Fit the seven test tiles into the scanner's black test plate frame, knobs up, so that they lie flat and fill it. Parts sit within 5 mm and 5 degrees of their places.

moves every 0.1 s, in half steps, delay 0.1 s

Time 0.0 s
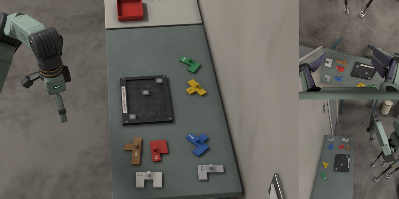C549 R432775485500600500465500594120e387758549

hold
B503502498
B512507494
B525513488
B538519481
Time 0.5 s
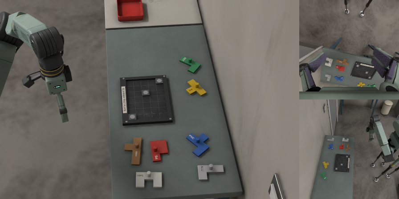C549 R435774486500600500466500594120e391758551

B547524476
B554528473
B558530471
B559530471
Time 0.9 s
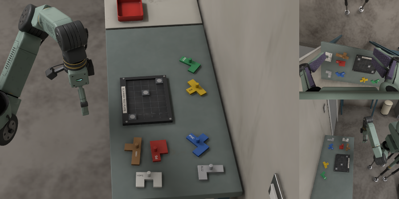C549 R451775493500600500472500596120e407758559

B556528472
B549525475
B540521479
B530516484
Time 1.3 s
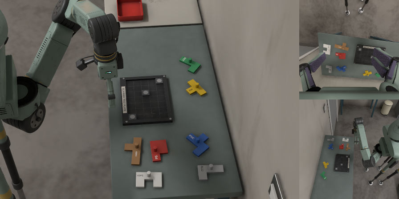C549 R470775500500600500480500598120e432758569

B518509490
hold
hold
hold
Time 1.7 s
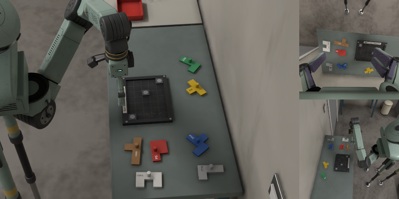C549 R475775501500600500482500598120e442758572

hold
hold
hold
R504512496500500500460
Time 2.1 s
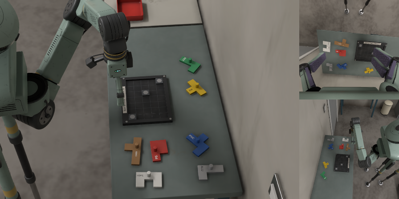C549 R475775501500600500482500598120e442758572

R512528492500500500460
R520550488500500500460
R526568484500498500460
R528586482500498500460e520524506
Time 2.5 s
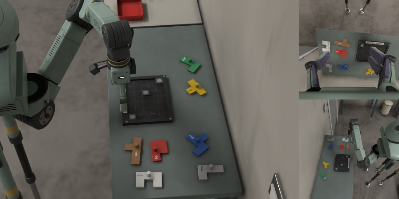C549 R479784499500600500482500598096e445761573

R530594479500498500460e520526508
R528600480500498498460e522530508
R528602482500498498460e524534508
R524600486498498500463e536552509
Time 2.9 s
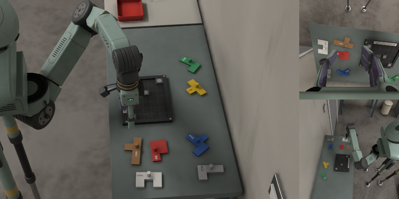C549 R484804495500600501480499598060e450767574

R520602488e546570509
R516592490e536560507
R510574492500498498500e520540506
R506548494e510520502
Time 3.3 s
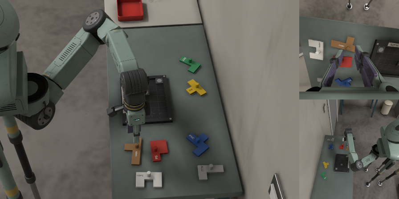C549 R488821493499600500480500598032e456777575

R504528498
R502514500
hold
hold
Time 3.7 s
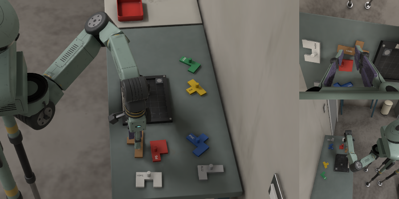C549 R488827492500600500479500598032e458780576

hold
R502498508
R504498516
R508500528
R509504534
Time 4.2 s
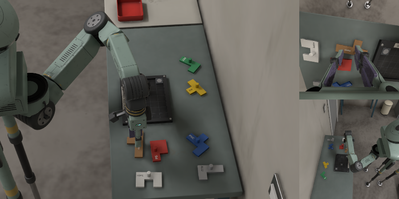C549 R489826494500600500479500598032e457780577

R509506530
R504510520
R502518508
R500526502500500500495
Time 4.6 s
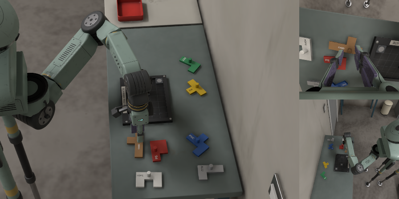C549 R490828500500600500479500598032e454783581

R500524500
R500518500500500500476
R500510500
R500506500
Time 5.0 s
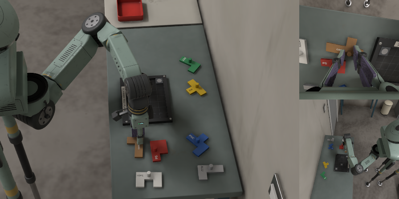C549 R490832500500600500479500598020e454785581

hold
hold
R500482500
R500462500
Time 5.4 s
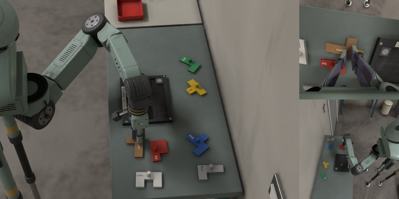C549 R490833500500600500479500598011e454785581

R500450506500490500500
R496454514502474500500
R496464526500454500500
R495478536500438500500
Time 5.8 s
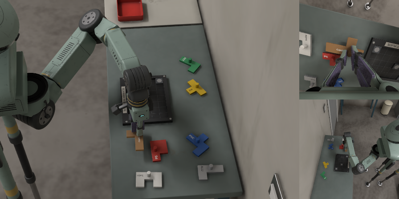C549 R490823502500600500462500593011e450779582

R493492544500424502500e440464519
R493498550500414502500e444480523
R491500552500410500500e450498527
R491500552500408500500e452502525
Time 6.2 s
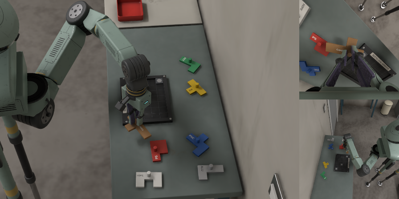C549 R488822512500600500418500557011e439775586

R491500552502408500500e456508525
R493500552502408500500e452500521
R493500552500408500500e450496517
R491500550500410500500e454502517
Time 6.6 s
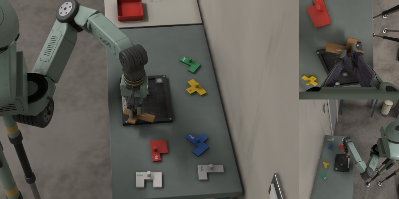C549 R487822521500600500400500503011e432776590

R491500550500408500500e450496513
R493500550500410500500e454500513
R493500552500410500500e456502511
R491500552500408500500e450494507
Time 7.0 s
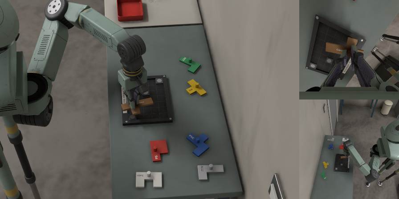C549 R485822533500600500424500435011e419776594

R491500552502410502500e456500509
R491498550502410500500e460502507
R493502550500410500500e454492503
R493506552500408500500e458504507
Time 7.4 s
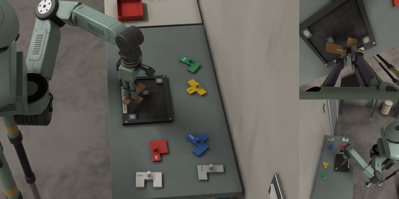C549 R483822542500600500470500405011e412776595

R493512544500422500500e468510507
R495518536500436500500e472504502
R496520524502458500500e478494498
R496522514502474500500
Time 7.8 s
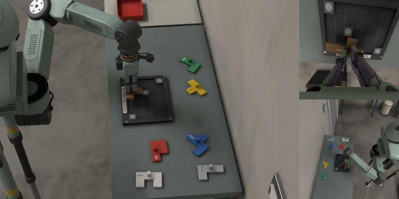C549 R482824551500600499522500402011e405776596

R498520506500488500500
R500514502500496500500
hold
R500502500500500500500
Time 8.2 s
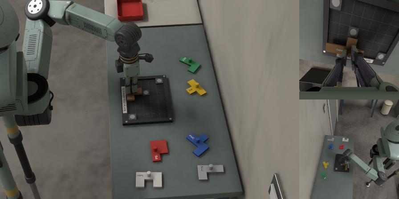C549 R481828552500600500530500405011e403777596

hold
hold
hold
R500502500500498500500
R500506502
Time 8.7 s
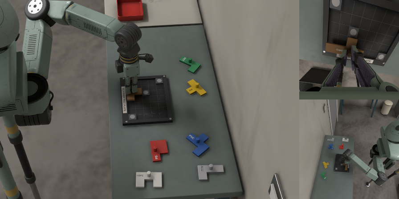C549 R481828552500600500530500405011e403777596

R500510502
R500510500
R500510500
R500508500
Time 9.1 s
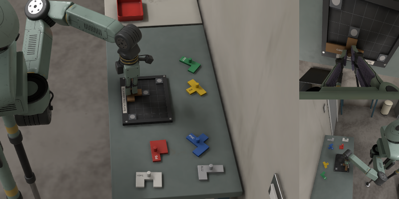C549 R481830553500600500531500405011e403777596

R500506500
R500504500
hold
hold
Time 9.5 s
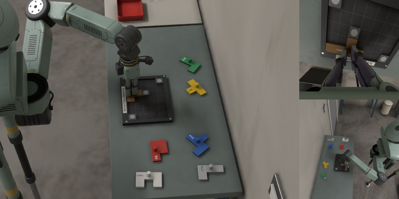C549 R481831553500600500531500405011e403778596

hold
R500500500500500500510
hold
hold
hold
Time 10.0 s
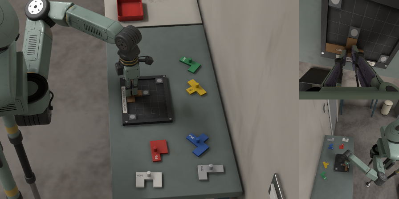C549 R481831553500600500531500405017e403778596

R500488500
R500466500
R502456490
R506464476e520488496
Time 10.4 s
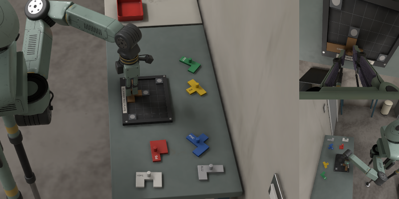C549 R481828553500600500531500405021e403777596

R511478452500500500511e538492495
R515488426e564506497
R516496404500502500500e586508493
R522498388e604508484
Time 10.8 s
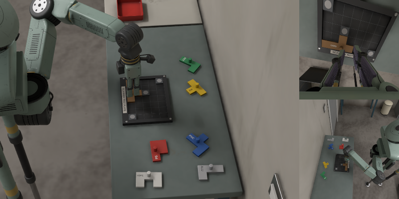C549 R484823541500600500531500405031e415776594

R524500380500502500500e614502472
R524500374e613494460
R524500376498502500500e619502450
R524500376498502500500e611498440
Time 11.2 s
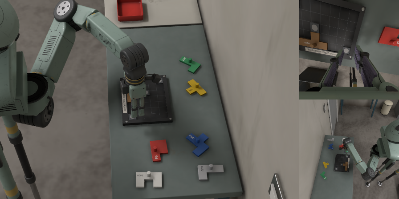C549 R488822520500600501529501404032e433775589

R524502378498502500500e611508432
R522500378e607508422
R522502378498504498500e595500414
R524506376e594512406
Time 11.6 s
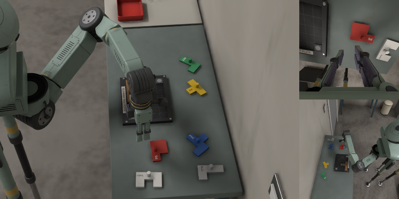C549 R493822494499600500528500404032e456776575

R522510386e582518409
R520516404498502500500e561512421
R515516430e537504441
R509514454e523504462
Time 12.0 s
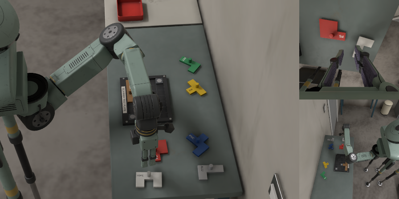C549 R497824471500600500527500404032e473777556

R506510476
hold
hold
hold
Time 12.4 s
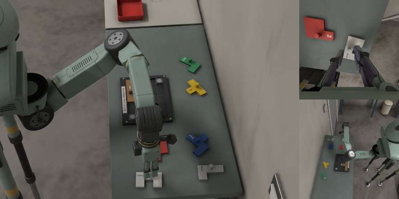C549 R499827464500600500526500403032e476778551

R502514500
R502528500500500500495
R502534500
R500526500500500500476
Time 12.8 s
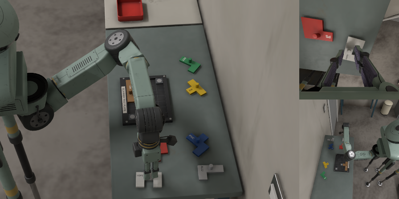C549 R499830464500600500526500403029e477780551

R500514500
R500506502
hold
hold
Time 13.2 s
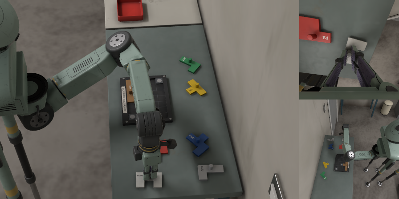C549 R499833464500600500526500403011e477780552

R500502500
hold
R500498500500500500490
R500482500
R500464502500502500500
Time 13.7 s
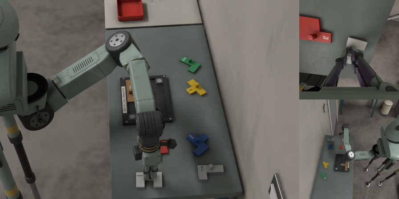C549 R499833464500600500526500403010e477780552

R502450514500510500500
R507452532500520500500
R511464558500534500500
R515480580500548500500
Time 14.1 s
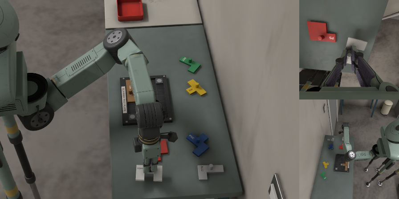C549 R499824467500600499519499402010e475778553

R518492598500560500500
R520498608502566500500e461532573
R520500612502568500500e449516571
R520500616502572500500e437498567
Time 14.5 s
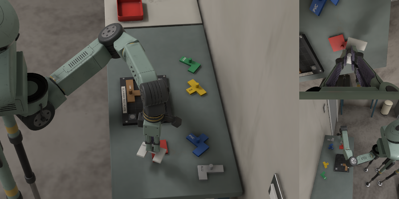C549 R503821486500600499480499402010e468784567

R520500614502572500500e439504561
R520502614502570500500e439502555
R522504614500570500500e437496549
R522506610500570500500e439498543
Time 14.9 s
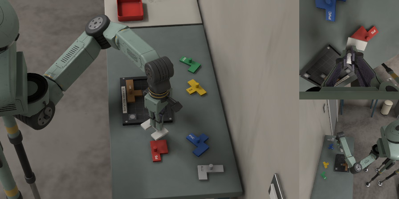C549 R507822510500600499435499424010e456785580

R518512598502562500500e451506535
R515518582502552500500e456500527
R511522554502534500500e470500518
R507524534500522500500
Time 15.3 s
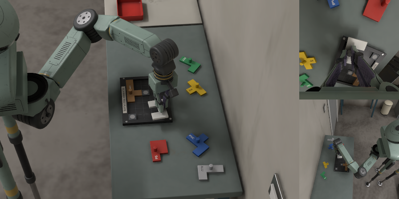C549 R511825531499600500408499461010e443785588

R502520512
R500516504500504500500
hold
R500502500
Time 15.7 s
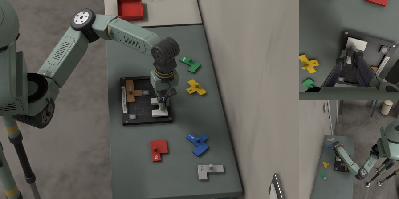C549 R511828534499600499406499467010e443787589

hold
hold
R500504500
R500508500
R500510500
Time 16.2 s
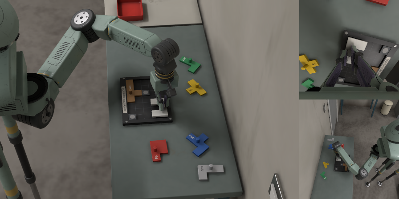C549 R511829534499600500406499467010e443787589

R500510500
R500510500
R500508500
hold
